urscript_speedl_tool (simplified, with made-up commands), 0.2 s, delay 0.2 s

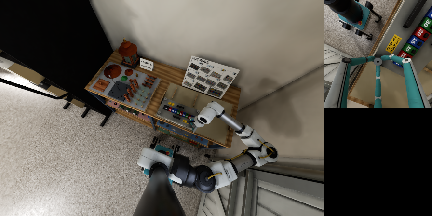R 261 900 196, 0 100 0, 41 0 91, 21, tips 0 -17 198, 15 8 199, -14 9 199. Base. Camera 988, 0 93 37, 100 1 0

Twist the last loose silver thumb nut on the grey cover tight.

speedl(in_tool([0.000, 0.000, 0.000, -0.02, -0.03, 1.88]), a=5)
rq_move(245)
set_thumb([0.000, 0.006, 0.000])
set_index([-0.007, -0.004, 0.000])
set_middle([0.004, -0.010, -0.005])
set_base([0.000, 0.000, 0.00])
